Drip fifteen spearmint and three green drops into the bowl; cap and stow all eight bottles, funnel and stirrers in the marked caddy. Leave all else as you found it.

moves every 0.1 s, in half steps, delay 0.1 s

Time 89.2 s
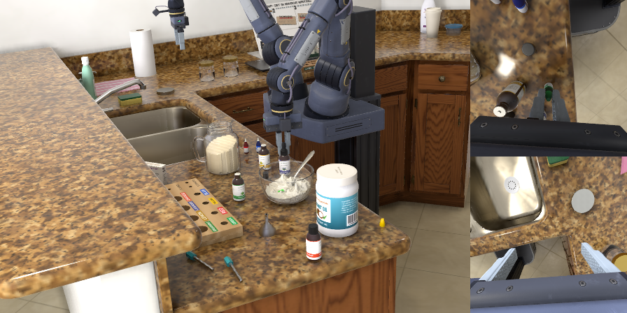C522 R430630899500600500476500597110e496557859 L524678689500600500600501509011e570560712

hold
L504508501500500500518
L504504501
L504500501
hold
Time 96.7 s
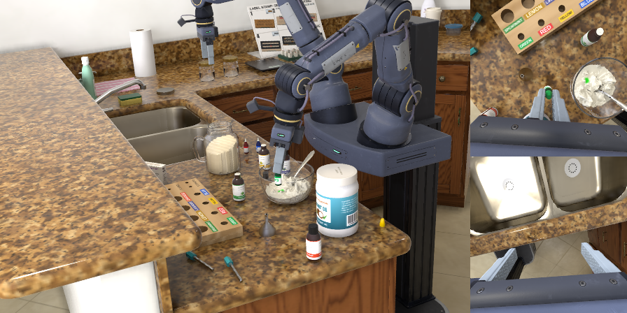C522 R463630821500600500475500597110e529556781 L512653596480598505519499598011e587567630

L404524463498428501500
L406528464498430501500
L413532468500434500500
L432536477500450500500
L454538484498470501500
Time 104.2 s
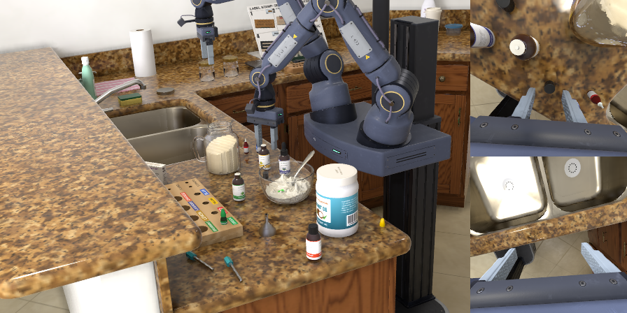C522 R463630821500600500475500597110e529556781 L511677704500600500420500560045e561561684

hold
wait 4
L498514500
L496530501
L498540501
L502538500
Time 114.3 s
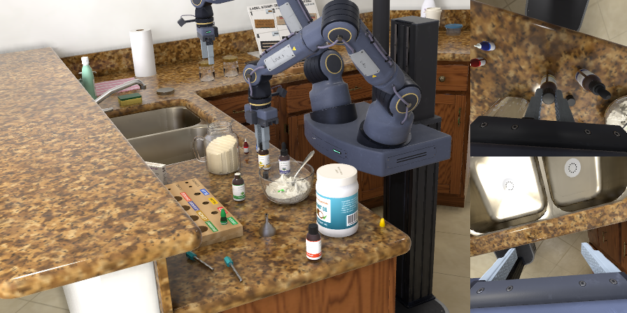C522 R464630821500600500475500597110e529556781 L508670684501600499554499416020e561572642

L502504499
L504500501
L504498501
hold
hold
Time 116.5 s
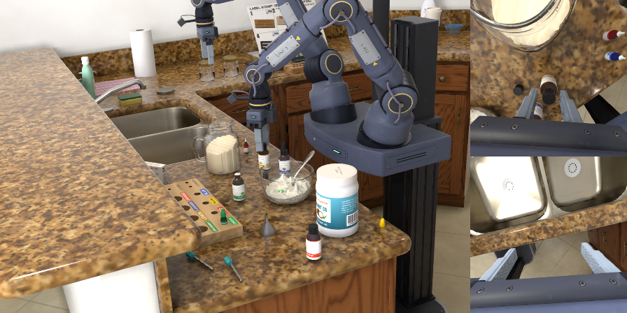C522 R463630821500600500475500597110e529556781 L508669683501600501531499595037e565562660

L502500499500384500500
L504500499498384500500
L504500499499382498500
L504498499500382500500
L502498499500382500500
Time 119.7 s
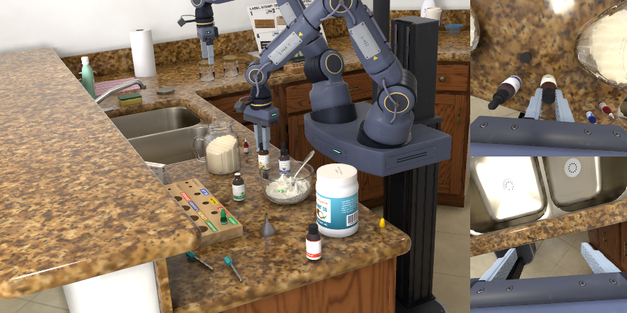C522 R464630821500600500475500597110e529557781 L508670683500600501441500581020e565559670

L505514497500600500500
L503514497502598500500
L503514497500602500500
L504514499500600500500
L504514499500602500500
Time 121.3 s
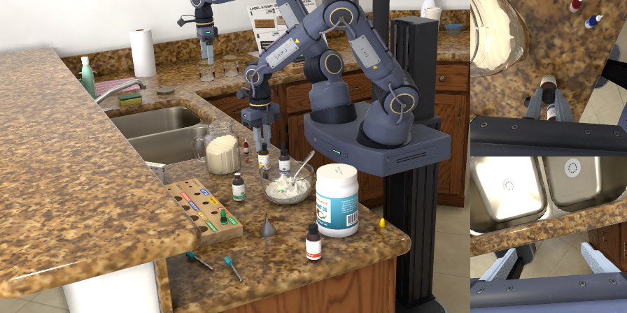C522 R463630821500600500475500597110e529557781 L508670683501600500584499555025e564564654

hold
hold
hold
L502500500500462500500
L502500500500424500500
L500500500500406500500
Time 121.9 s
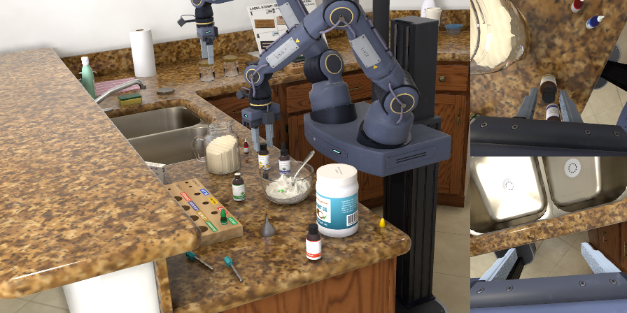C522 R463630821500600500475500597110e529556781 L508670683501600500578499562037e564564655

L502500499500406500500
L503500497500406502500
L503500497500406502500
L502500499500406500500
L502500499500406500500
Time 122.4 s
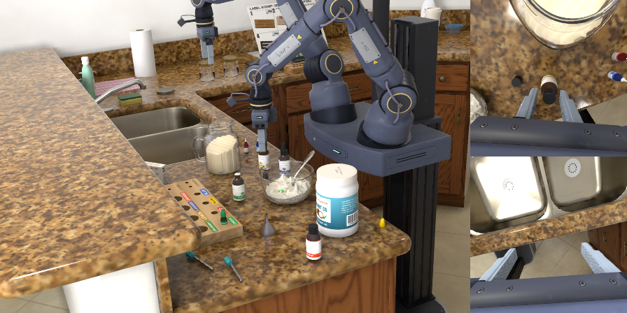C522 R463630821500600500475500597110e529556781 L508670683500600500503500600037e565561663

L502498499500406500500
L502498499500412500500
L502498499500444500500
hold
hold
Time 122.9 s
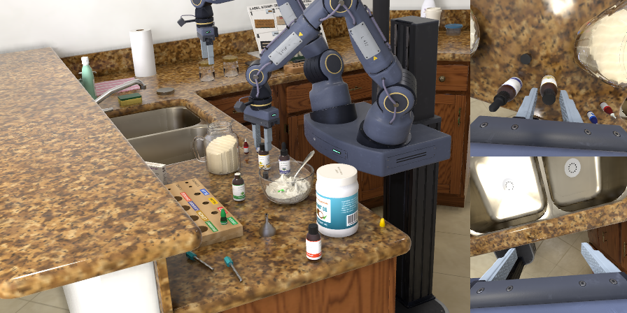C522 R463630821500600500475500597110e529556781 L508670683500600500434500575037e565559670

L502500499500500500500
hold
hold
L504498501500502500463
hold
L502498499500500500500
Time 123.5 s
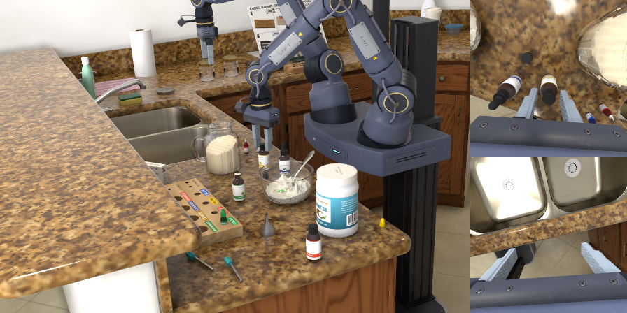C522 R463630821500600500475500597110e529556781 L508670683500600500433500575037e565559670

hold
L502500499
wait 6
L504500499
hold
hold
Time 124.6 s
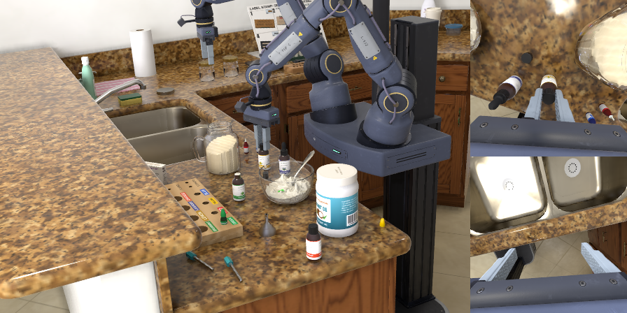C522 R463630821500600500475500597110e529556781 L508670683500600500433500574020e565559670

L504504499500520500500
L504508499500558500500
L502512499500584500500
L502514499500594500500
L502514499500598500500
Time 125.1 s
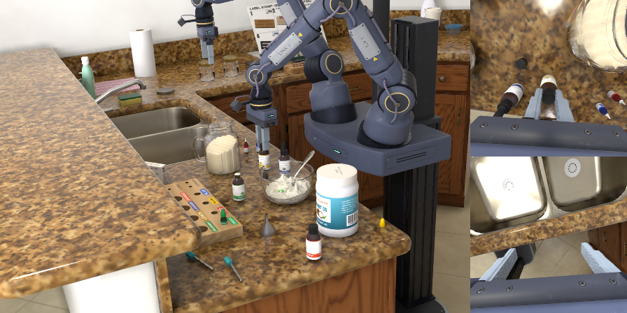C522 R464630821500600500475500597110e529556781 L508670683500600500462500592020e565560667

L503514497500598500500
L505514497500596498500
L505514497500596498500
L506516500500596500500
L506514500500598500500
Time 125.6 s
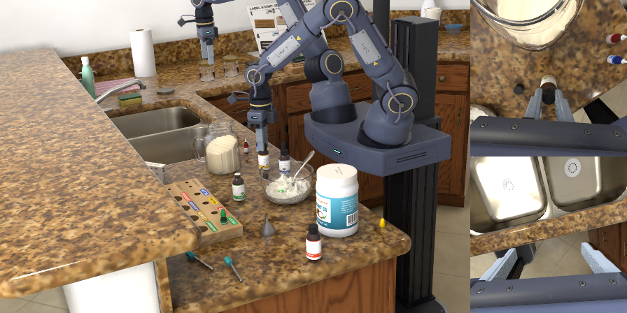C522 R463630821500600500475500597110e529557781 L508670683500600500545500589020e564562659

L504514499500578500500
L505512497500540498500
hold
hold
L505504497498502500518
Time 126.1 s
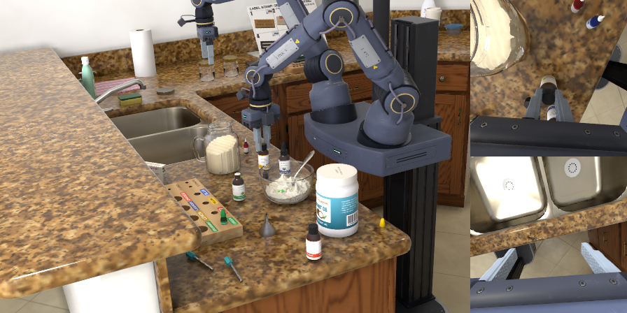C522 R463630821500600500475500597110e529557781 L508670683500600500583500556020e563564654

L505498497
L505496497
hold
hold
L502498500
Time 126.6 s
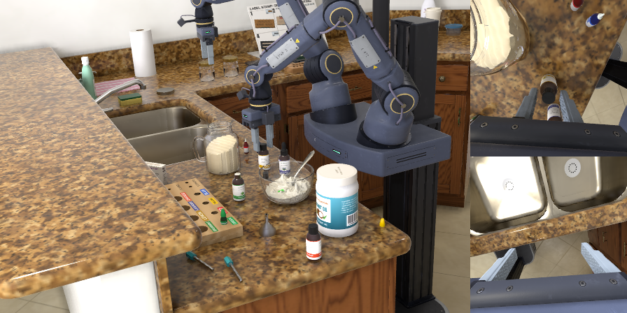C522 R463630821500600500475500597110e529557781 L508670683500600500584500555038e564564654

hold
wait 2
L502500500521500514500
L500500502541500527500
L502500499549500533500
L502498499548500531500
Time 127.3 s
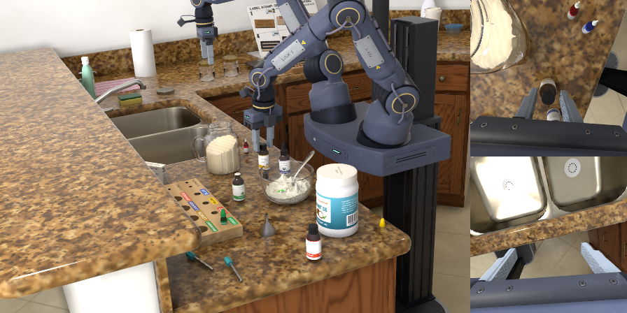C522 R463630821500600500475500597110e529556781 L508670683492599513584500555038e569564648

L502498499530500520500
L500498498
hold
hold
L502498500502500500462
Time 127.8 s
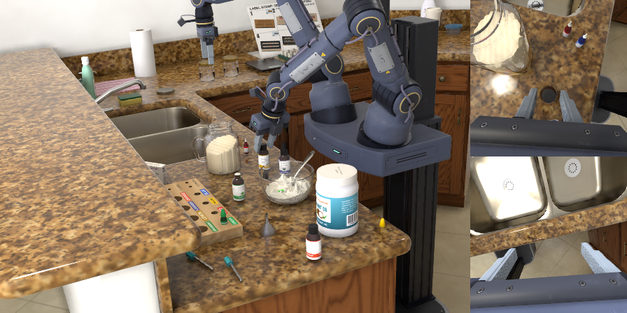C522 R463630821500600500475500597110e529556781 L508670683478591534584500554038e575567637

hold
hold
hold
hold
hold
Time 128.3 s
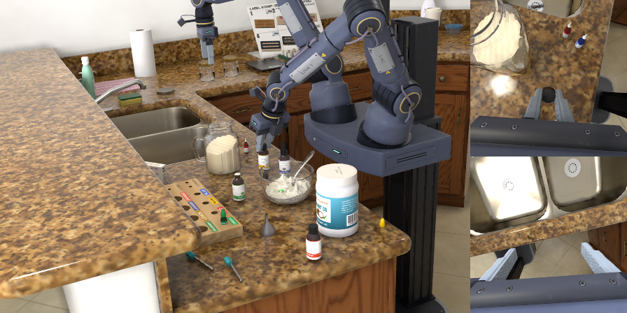C522 R463630821500600500475500597110e529556781 L508670683478591535584500554020e576567636

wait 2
L488458474500488500500
L471416445500474500500
L458404421498462500500
L450416411498456500500
L445430406500452502500
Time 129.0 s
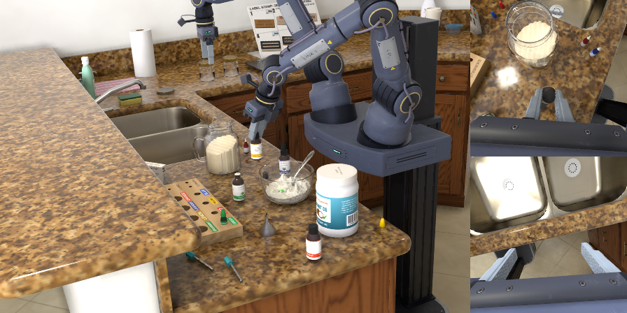C522 R464630821500600500475500597110e529556781 L501655672471591529571500570020e583563638

L443440401500450502500
L442458395500450500500
L441474390500450500500
L442488386498452501500
L441496384498452501500
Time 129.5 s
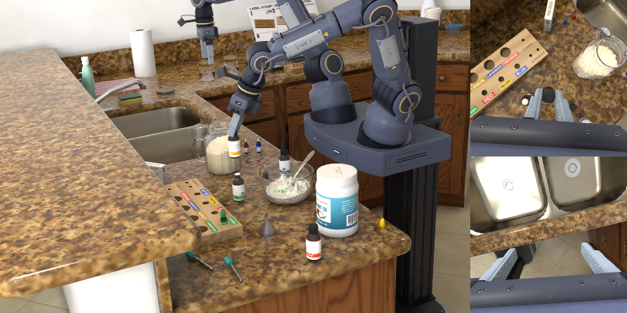C522 R463630821500600500475500597110e529556781 L485643644462591514534500594020e582562639

L440504386500450502500
L440510388500450502500
L443518391498452501500
L444526389498452500500
L444534393500454500500
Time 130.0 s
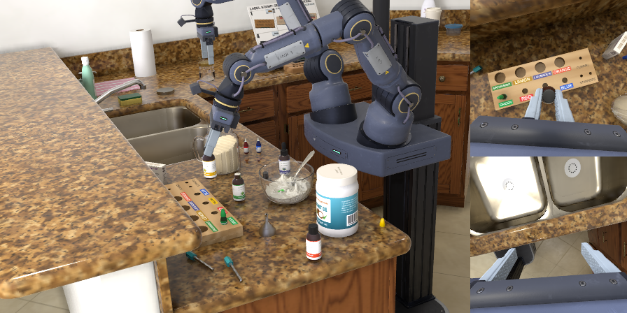C522 R463630821500600500475500597110e529556781 L469646614460591496490500599020e568571637

L448540402500456502500
L461548424498468501500
L475548450498480501500
L490530475
L498510491
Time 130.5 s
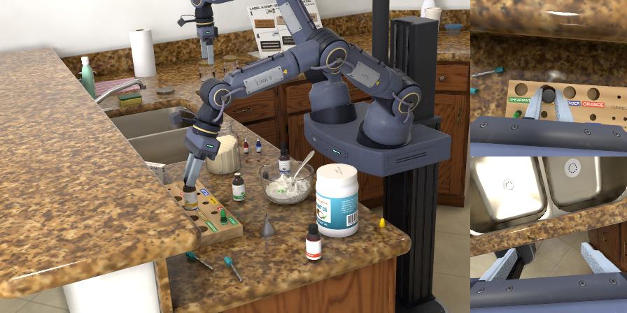C522 R463630821500600500475500597110e529556781 L458657594463591484461501592020e552587635

L502498500
hold
hold
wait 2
L501498502
hold
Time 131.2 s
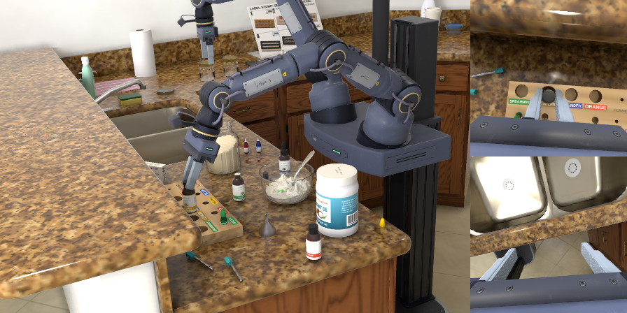C522 R463630821500600500475500597110e529556781 L458658594462591484461501592020e551589635

hold
hold
L511508499494500517500
L520516501488500532500
L522512502491500529500
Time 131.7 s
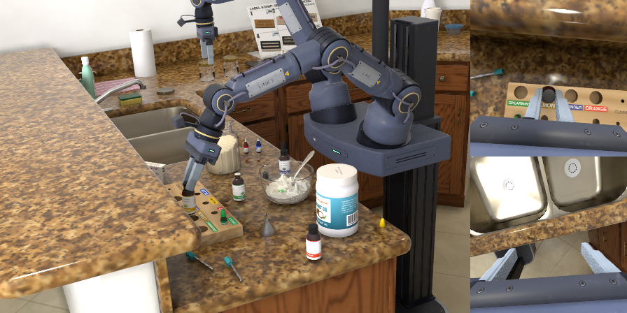C522 R463630821500600500475500597110e529556781 L458659594456588481461501592020e552587635

L512502503
L504500501500500502500
hold
hold
hold
hold
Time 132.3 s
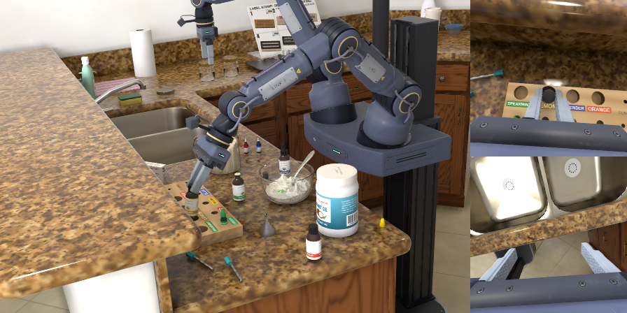C522 R463630821500600500475500597110e529556781 L460660595448583478461500592020e558581634

hold
L502500500
L500504500
L500508500
L502510499
L502510499
L504508501
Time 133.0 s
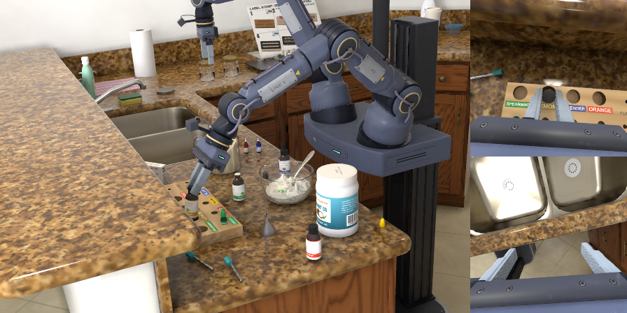C522 R463630821500600500475500597110e529556781 L460662595448583478461500592020e558582634

L508504502
L510502502
L508502502
L504502501501500496500
L500504498504500491500
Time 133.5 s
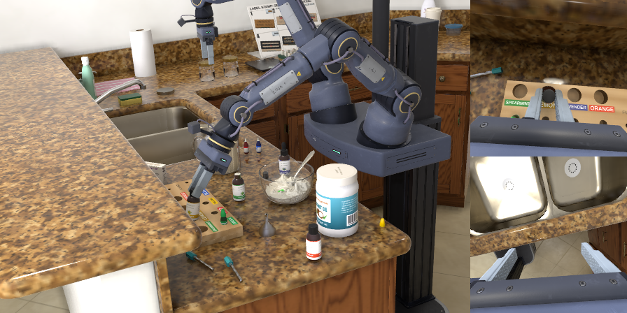C522 R463630821500600500475500597110e529556781 L461664595448582478461500592020e558581634

L497504497505500487500
L497504497506500485500
L495502497505500487500
L495502497505500489500
L497502497504500491500
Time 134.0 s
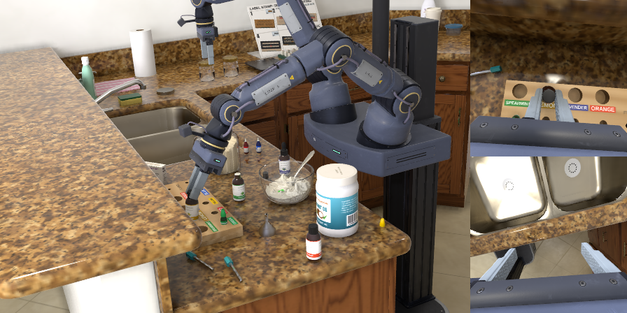C522 R463630821500600500475500597110e529556781 L459665594456588482461500592020e554586633

L496504499502500492500
L498506500501500494500
L500506500
L500504498
hold
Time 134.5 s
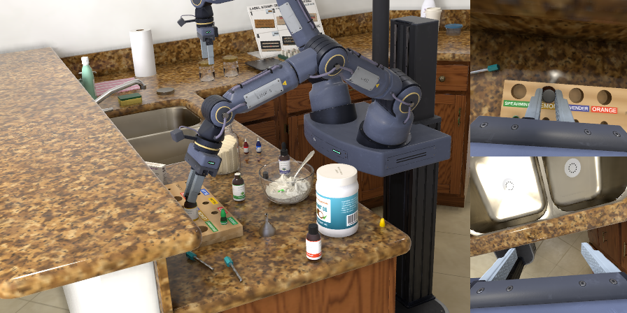C522 R463630821500600500475500597110e529556781 L458667594462591484461500592020e550591633

L502500500
hold
hold
L502500500500500500518
hold
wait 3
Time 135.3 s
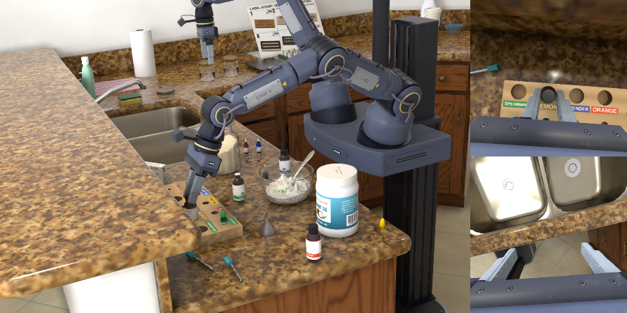C522 R463630821500600500475500597110e529556781 L458667594462591484461500592033e550592633

hold
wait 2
L532470529500512500507
L562446557500526500500
L581450578500544500500
L587476590500558498500
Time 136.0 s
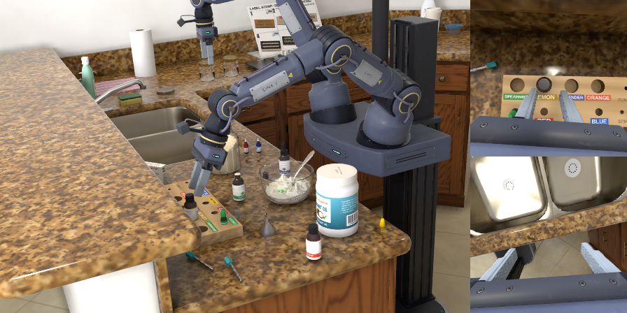C522 R463630821500600500475500597110e529556781 L464662599461591487469500595042e557583634

L587492596500564498500
L586494600502564500500
L588498601502564500500
L592500602502566499500
L592500600500566498500
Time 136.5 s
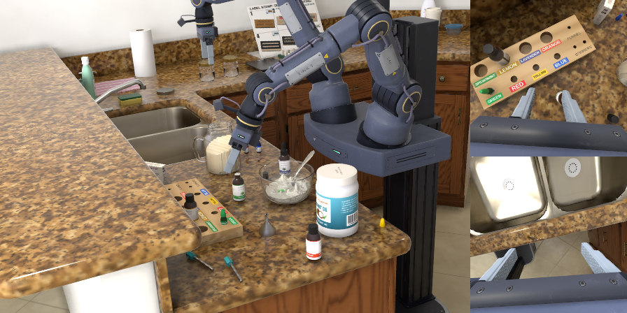C522 R463630821500600500475500597110e529556781 L486658624459591509523501597045e579569631

L593500598500568500500
L591500597502568500500
L591498597502566499500
L586498594502562499500e533494500
L582502591502558499500e525496500
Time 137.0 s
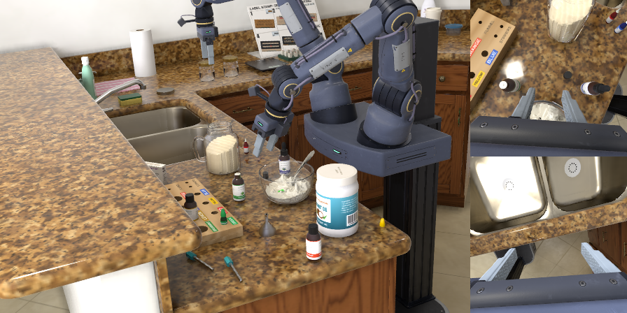C522 R464630821500600500475500597110e529556781 L509658649472591530574501568045e593565631

L565514576500544498500
L543524558500528500500
L523518533
L509508513
hold
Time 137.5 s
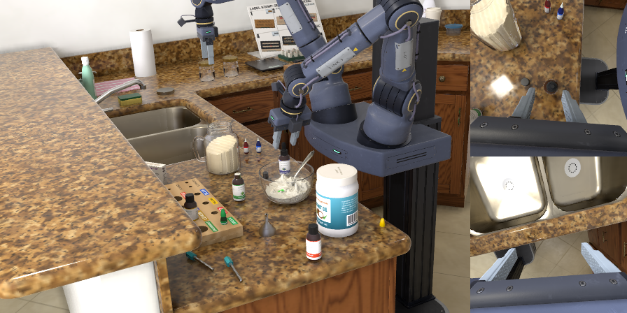C522 R463630821500600500475500597110e529557781 L523662666484591538592500539045e596564631

hold
L502498499
hold
hold
L502498499
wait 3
L502514509500502500500
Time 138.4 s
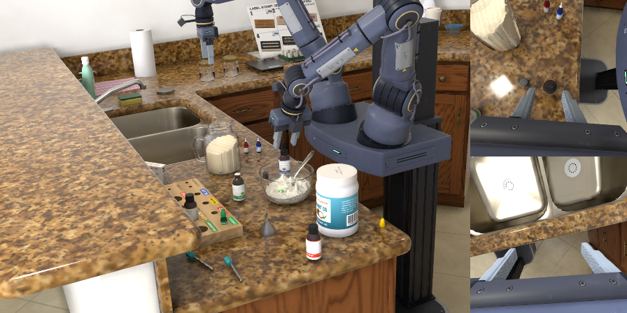C522 R463630821500600500475500597110e529557781 L523662666484591538592500540045e596564631

L502530517
L501538521
L499534518
L501520511
L501506504
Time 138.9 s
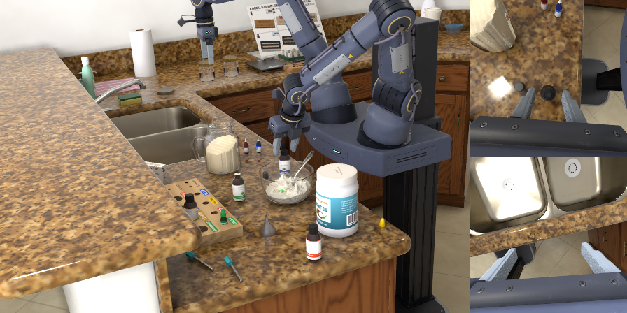C522 R463630821500600500475500597110e529557781 L523669670484591538592500539045e590567629

hold
hold
L502498499500500500460
L502498499500500500460
L502500500500500500460
L502500500500500500460
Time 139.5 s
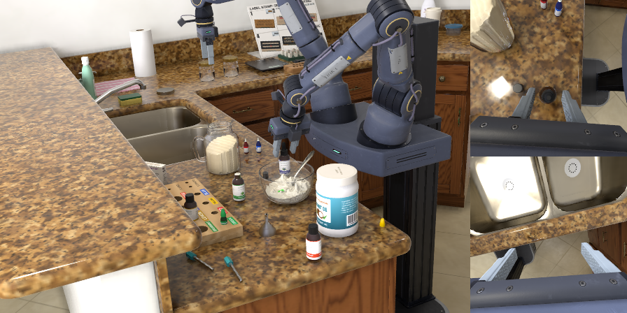C522 R463630821500600500475500597110e529557781 L523670671484591538592500539041e590567629

hold
hold
hold
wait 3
L484458483500486500500
L461418465500470500500
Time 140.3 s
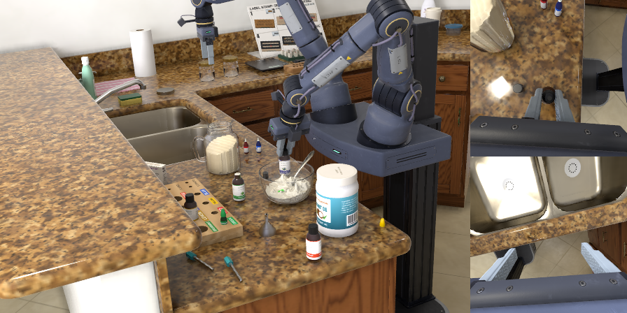C522 R463630821500600500475500597110e529557781 L523670670484591538592499539020e589567629

L441406454500458502500
L429420447500450502500
L419434436500444500500
L417446428500444500500
L412458422500444502500
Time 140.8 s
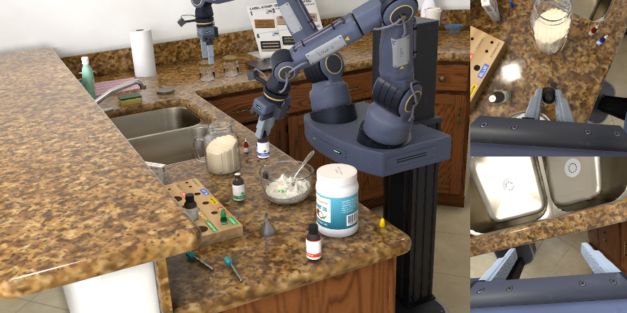C522 R463630821500600500475500597110e529557781 L505649656470591528567500574020e594561635

L410470422500446502500
L407484419500444502500
L408496417498444500500
L409506419498446500500
L409510417498444501500
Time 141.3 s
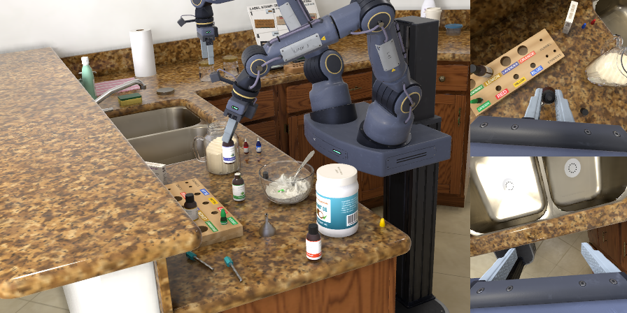C522 R463630821500600500475500597110e529556781 L480644635461591510523500597020e580565636

L411518420500444502500
L414524423500444502500
L421536429498448501500
L428544432498452501500
L447550449498464501500
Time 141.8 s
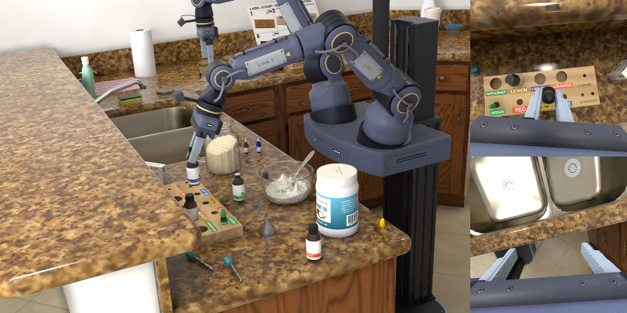C522 R463630821500600500475500597110e529556781 L458651615461591489474500597020e557577639

L463548466498478501500
L484530483
L498512493500498500500
hold
hold
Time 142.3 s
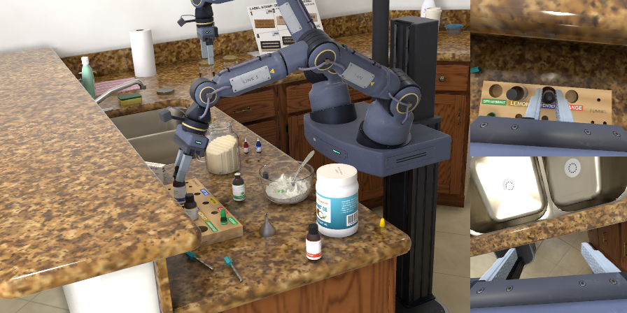C522 R463630821500600500475500597110e530556781 L450659609462591483461501592020e546589641

hold
L502498500
hold
L508502502497500512500
L518510502491500527500
L526510504490500532500
L519504505
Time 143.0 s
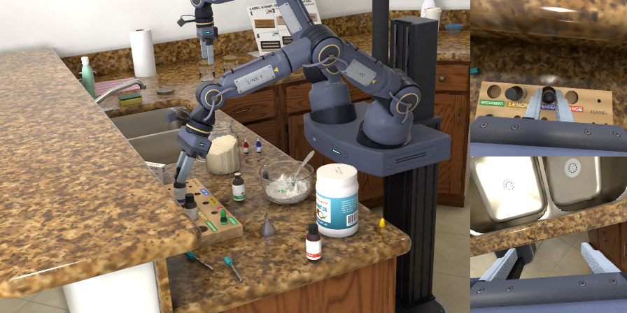C522 R463630821500600500475500597110e529556781 L451660609455587481461500592020e550584640

L508500502499500506500
hold
hold
hold
L502498500
L502504499
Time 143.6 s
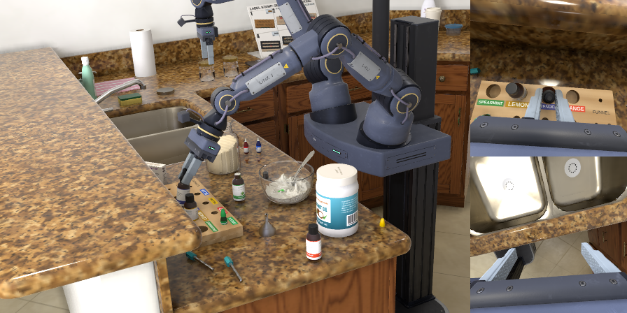C522 R463630821500600500475500597110e529556781 L454661610448582479461499592020e554580640

L500508498
L502508499
L504506499
L508504502
L508502502
